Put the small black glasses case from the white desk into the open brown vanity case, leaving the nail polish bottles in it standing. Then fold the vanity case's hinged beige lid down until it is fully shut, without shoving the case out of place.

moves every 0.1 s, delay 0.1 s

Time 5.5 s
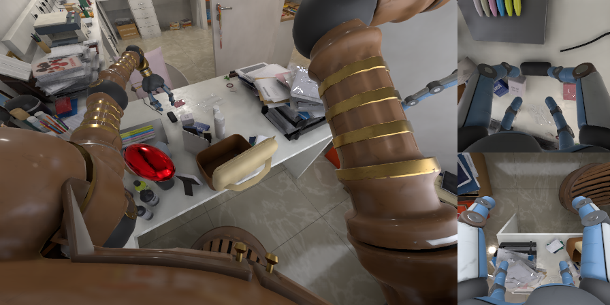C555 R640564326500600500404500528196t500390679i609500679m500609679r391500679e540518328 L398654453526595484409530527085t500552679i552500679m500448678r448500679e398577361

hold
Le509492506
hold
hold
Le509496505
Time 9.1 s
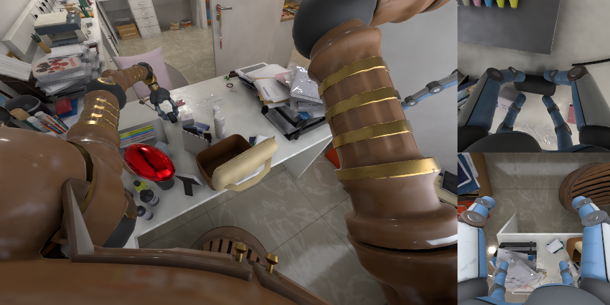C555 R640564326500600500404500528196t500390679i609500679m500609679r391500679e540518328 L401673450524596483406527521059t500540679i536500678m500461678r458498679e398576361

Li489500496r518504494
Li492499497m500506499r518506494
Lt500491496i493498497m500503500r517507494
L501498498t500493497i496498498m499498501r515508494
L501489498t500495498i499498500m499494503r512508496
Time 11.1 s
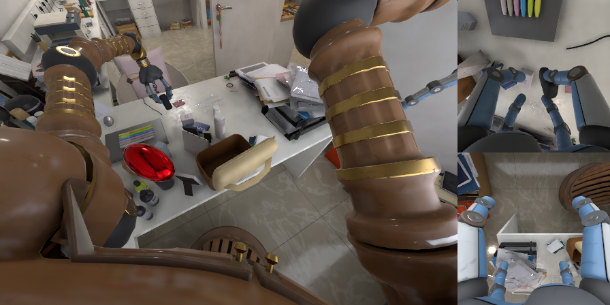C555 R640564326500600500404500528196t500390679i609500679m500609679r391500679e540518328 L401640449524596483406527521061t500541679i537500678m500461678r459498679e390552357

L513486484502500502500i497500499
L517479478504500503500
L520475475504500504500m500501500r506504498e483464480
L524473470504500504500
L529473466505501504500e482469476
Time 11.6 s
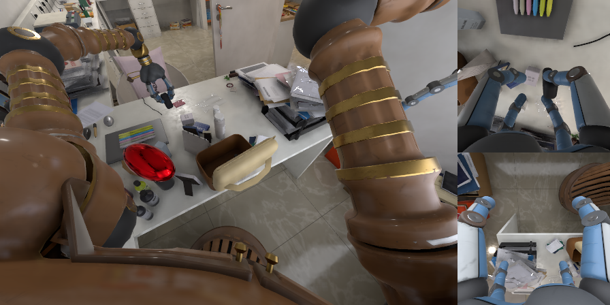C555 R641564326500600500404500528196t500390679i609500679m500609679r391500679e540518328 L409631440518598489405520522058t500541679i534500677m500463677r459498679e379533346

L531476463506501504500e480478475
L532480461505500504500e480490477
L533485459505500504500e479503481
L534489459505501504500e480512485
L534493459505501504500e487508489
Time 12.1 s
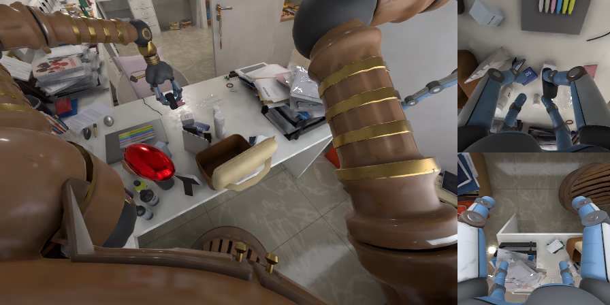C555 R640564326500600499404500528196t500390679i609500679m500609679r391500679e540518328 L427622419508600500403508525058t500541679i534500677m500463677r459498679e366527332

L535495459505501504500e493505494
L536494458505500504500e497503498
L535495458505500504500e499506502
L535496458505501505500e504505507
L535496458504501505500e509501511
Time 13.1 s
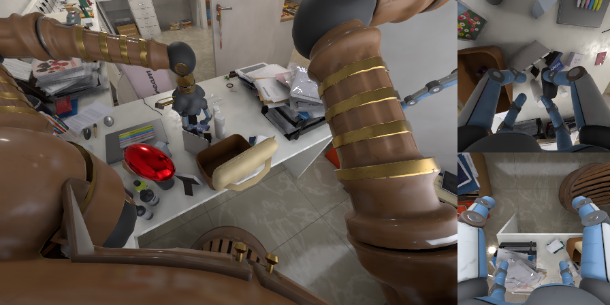C555 R640564327500600500404500528196t500390679i609500679m500609679r391500679e540518328 L464618375490597522405484525058t500541679i534500677m500463677r459498679e374528340

L534507459504500504500e542500534
L533507461503500503500e547495531
L531506463501501502500
L524505470500501501500
L516503479
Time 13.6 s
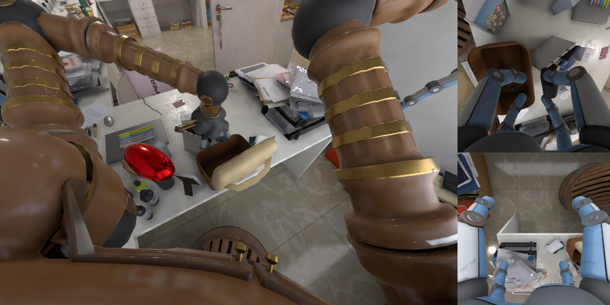C555 R640564326500600500404500528196t500390679i609500679m500609679r391500679e539518328 L482621354485595528406477525058t500540679i534500677m500463677r459498679e396527356

L509502488
L503500495
L501499498500500500500
hold
hold
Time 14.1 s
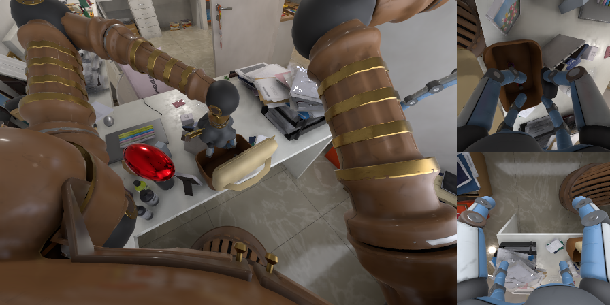C555 R640564326500600500404500528196t500390679i609500679m500609679r391500679e540518328 L485622350484595528406477525058t500540679i534500677m500463677r459498679e400527358

L501499499498499499500
L501499498496499498500
L501499497493498496500
L502499496491497494500
L502498497491497494500
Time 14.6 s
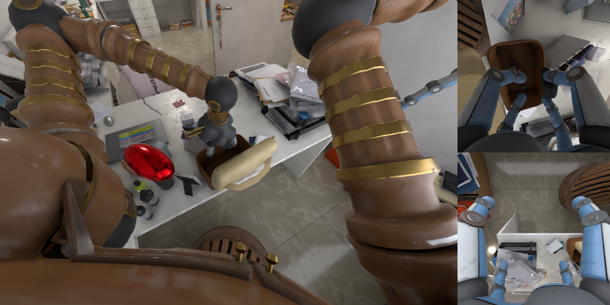C555 R640564327500600500404500528196t500390679i609500679m500609679r391500679e539518328 L485622349488597520404484524058t500541679i534500677m500463677r459498679e394532356

L502499496490497494500
L502500496490497494500
L502500497490498494500e482518494
L502502496490498494500
L502506496490497494500
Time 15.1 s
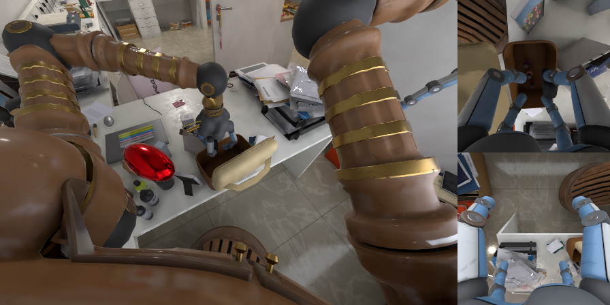C555 R640564327500600500404500528196t500390679i609500679m500609679r391500679e540518328 L487622347499600500402499521058t500541679i534500677m500463677r459498679e384541352

L502514496493497495500
L501523498496499497500e497521500
L501524499
L501518498
L501510498
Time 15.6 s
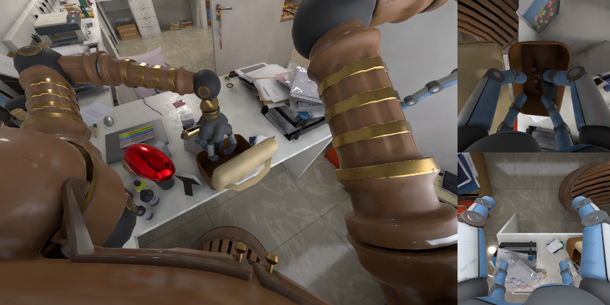C555 R640564327500600500404500528196t500390679i609500679m500609679r391500679e540518328 L488633346506599490402507518058t500541679i534500677m500463677r459498679e381552352

hold
L500500498
hold
hold
hold
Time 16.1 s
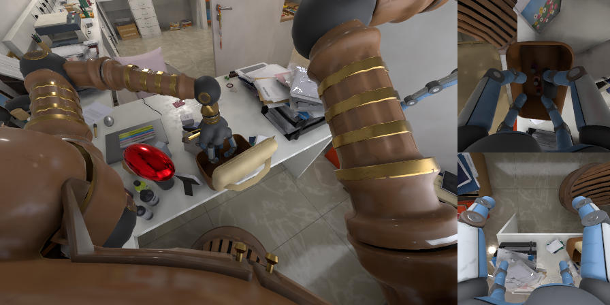C555 R640564327500600500404500528196t500390679i609500679m500609679r391500679e540518328 L488635346506599491402507518058t500541679i534500677m500463677r459498679e380553352

hold
L501498498
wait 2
L501501499
L501509499
L500518499
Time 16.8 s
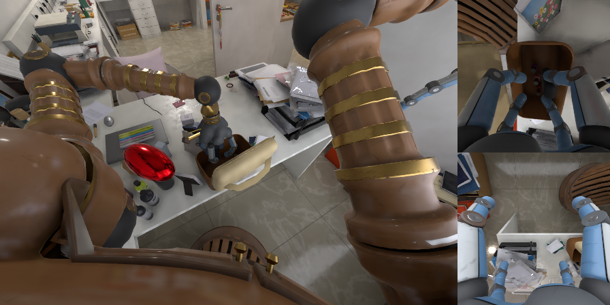C555 R640564327500600500404500528196t500390679i609500679m500609679r391500679e540518328 L488635346506599491402507518058t500541679i534500677m500463677r459498679e381554352

L500524500
L500527499e504514503
L501526498
L501523499
L501518499
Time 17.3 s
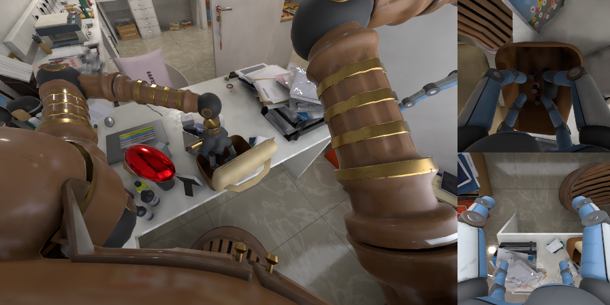C555 R640566327500600500404500528196t500390679i609500679m500609679r391500679e539519329 L488651346506599490402507518058t500541679i534500677m500463677r459498679e382564353

L500512499
L500510498
L500510499
hold
L501501499t500497499r504503499
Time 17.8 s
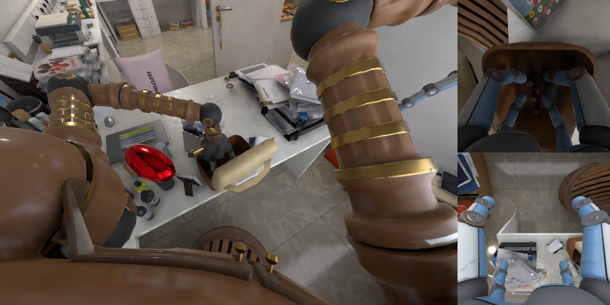C555 R640565326500600500404500528196t500390679i609500679m500609679r391500679e539519329 L487659346506599490402507518058t500541679i534500677m500463677r459498679e382568353

Lt500499500r501501500
Lt500501500i501500500m500499500r499500500
Lt500501500i502500500m500498500r499500500
Lt500502500i503500500m500497500r498501500
Lt500502500i503500500m500497500r498501500
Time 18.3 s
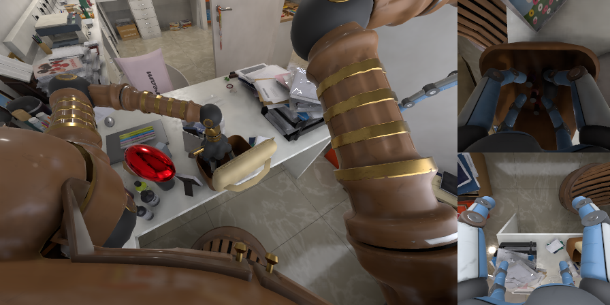C555 R640565327500600500404500528196t500390679i609500679m500609679r391500679e539519329 L488659346506599491402507518061t500543679i536500677m500461677r457497679e382568353

Lt500506500i508500501m500494501r494501500
Lt500507499i511500501m500492501r493502499
Lt500504499m500492501r495502499
Li506500501
hold
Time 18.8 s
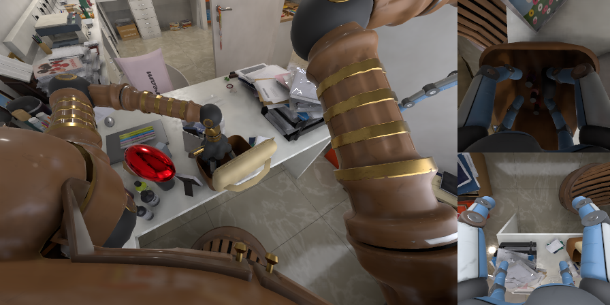C555 R640565326500600500404500528196t500390679i609500679m500609679r391500679e539519329 L488659346506599491402507518077t500549678i547500678m500452678r451499679e382568353

hold
L501489498i501500500
L501477498
L500467499
L500462500t500504500i504500500m500496500r497500500
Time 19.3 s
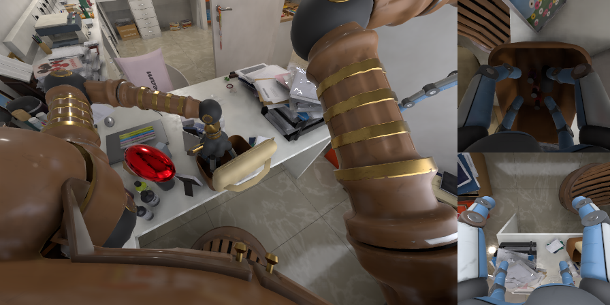C555 R640566326500600500404500528196t500390679i609500679m500609679r391500679e539519328 L488650346506599491402507518078t500549678i549500679m500451679r450500679e381563353

L501458500498500499500t500509500i509500500m500491500r491500500e496477497
L501455500496500498500t500514500i514500500m500486500r487500500e494478495
L501451502495500497500t500516500i517500500m500483500r484500500e491483493
L502449503493500496500t500514500i515500500m500485500r485500500e492485493
L502449503492500495500m500490500e493487493
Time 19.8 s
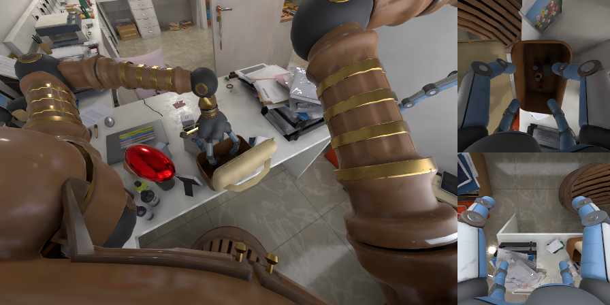C555 R640566327500600500404500528196t500390679i609500679m500609679r391500679e539519329 L488624347510598484402513517116t500568679i568500679m500433679r433500679e377551350

L504449501493500495500e495489495
L509452494493500495500e502492500
L516457485493500496500e508491505
L524469473495500497500e515489510
L530482465497500498500e523490515
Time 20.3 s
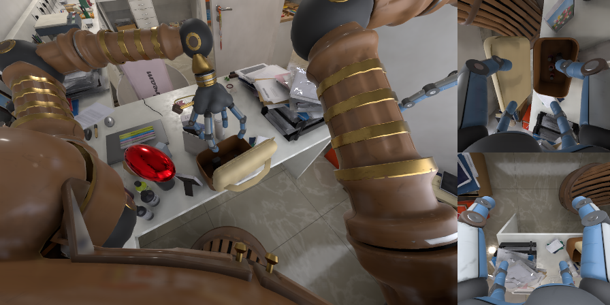C555 R640565326500600499404500528196t500390679i609500679m500609679r391500679e540519328 L495600341518595474404523515124t500572679i572500679m500428679r428500679e379544350

L532493461498500499500e528493518
L531500461e530494518
L525507468e526497515
L518513477e520503512
L510519486e511509508
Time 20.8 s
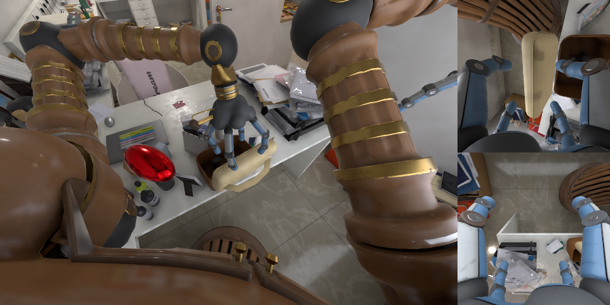C555 R640566327500600500404500528196t500390679i609500679m500609679r391500679e539519329 L509602323519594472404523515124t500572679i572500679m500428679r428500679e393540358

L504523494e504514505
L501524498e500516503
L500524500e499515502
L499521500
L499516499
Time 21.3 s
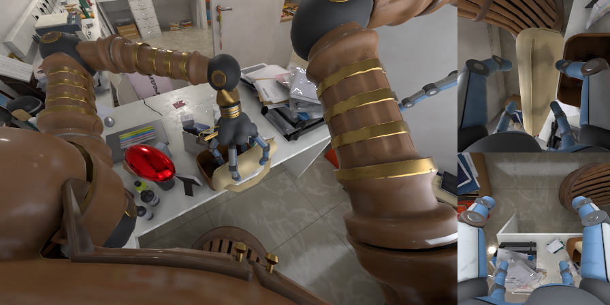C555 R640565326500600500404500528196t500390679i609500679m500609679r391500679e539519328 L510615322519594472404524514124t500572679i572500679m500428679r428500679e394546360

L500508499
hold
hold
L496494506498500498500
L490489515495500496500
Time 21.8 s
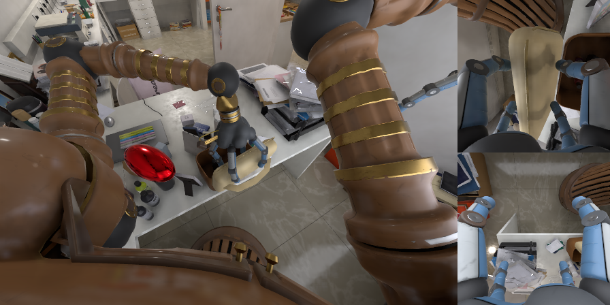C555 R640565326500600500404500528196t500390679i609500679m500609679r391500679e539519329 L509616324521593471404525514124t500572679i572500679m500428679r428500679e392549359

L483486523492500495500
L479486529490500493500e466526480
L477490532490500493500e469527480
L477496533490500494500e476529483
L478504533490500494500e484533486
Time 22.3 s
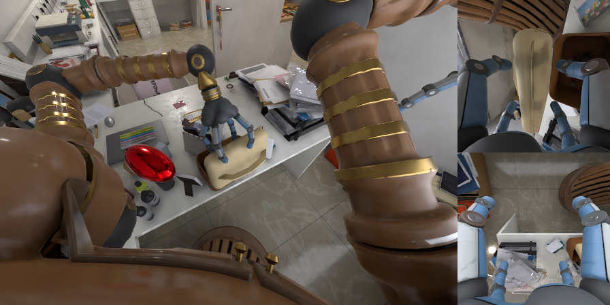C555 R640566327500600500404500528196t500390679i609500679m500609679r391500679e540519329 L498611339532583455409540508124t500572679i572500679m500428679r428500679e375564348

L479512532490500494500e488534488
L480520529490500494500e493534490
L482526526490500494500e497534492
L485529521491500494500
L488529517492500495500
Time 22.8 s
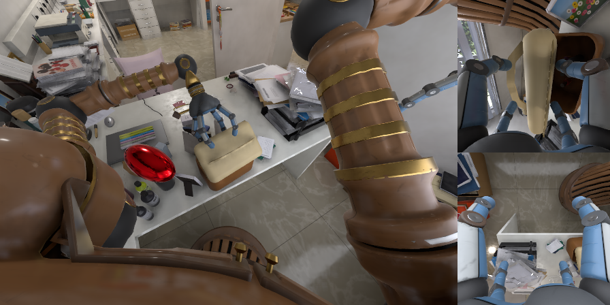C555 R640565326500600500404500528196t500390679i609500679m500609679r391500679e540519328 L487621355542568440415552499124t500572679i572500679m500428679r428500679e370583341

L492527513493500496500
L495524509495500497500
L496519507496500498500e505512500
L496514506497500499500e505507502
L496509506t500500501
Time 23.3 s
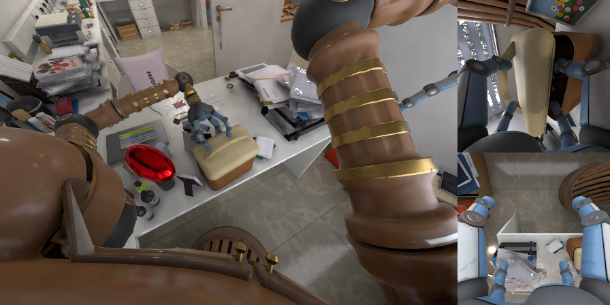C555 R640565326500600500404500528196t500390679i609500679m500609679r391500679e540519328 L483633361547557433419558493125t500573679i572500679m500428679r428500679e372594339

L496505506
L496502505
L497502505t500499500
L497502505
L497502503
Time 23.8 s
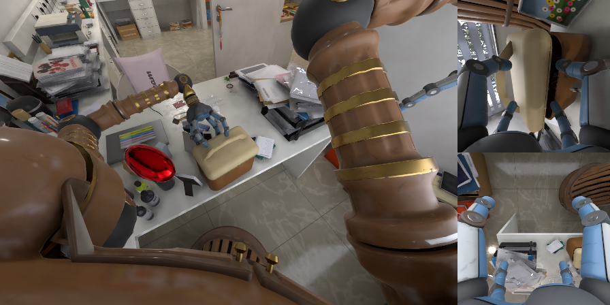C555 R640565326500600500404500528196t500390679i609500679m500609679r391500679e540519328 L481635365547557433419558493125t500573679i572500679m500428679r428500679e373595340

L499501501t500500499
L500500500500500500500
hold
hold
L496493506
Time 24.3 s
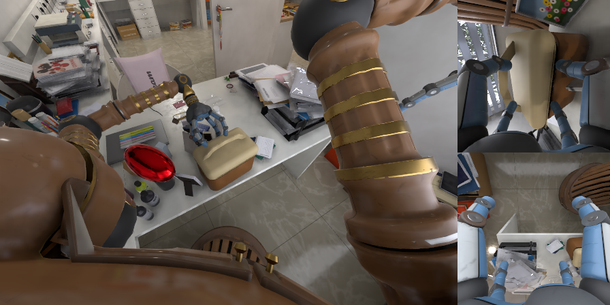C555 R640565326500600500404500528196t500390679i609500679m500609679r391500679e540519328 L480636365547557433419558493125t500573678i572500679m500428679r427500679e373595340

L490486513501500500500
L487477517503500502500e501480508
L488469518505500504500e500470510
L492459513510500507500e498459510
L496454506513500509500e496454507
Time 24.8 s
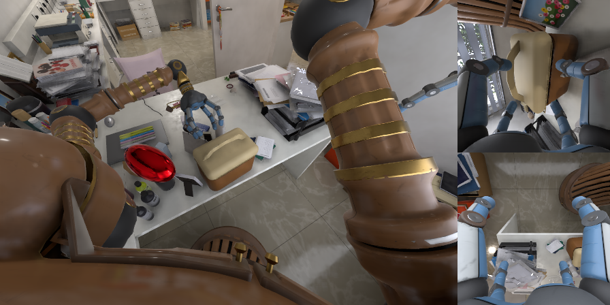C555 R640566326500600499404500528196t500390679i609500679m500609679r391500679e540519328 L474622374543566438415553498125t500573678i572500679m500428679r427500679e372582342

L498455502513500509500e497455505
L498461501512500508500e498460503
L499471501509501506500e501471503
L500481501505501504500e502482503
L500490500502500501500e502491502
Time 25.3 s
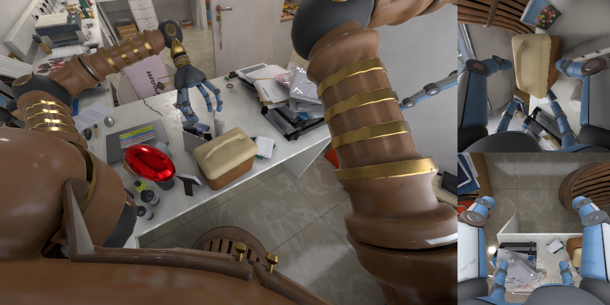C555 R640565326500600500404500528196t500390679i609500679m500609679r391500679e540519329 L473604377533582453409541507125t500573678i572500679m500428679r427500679e370562344

hold
L500499498500500500500
hold
L501499499
hold
hold
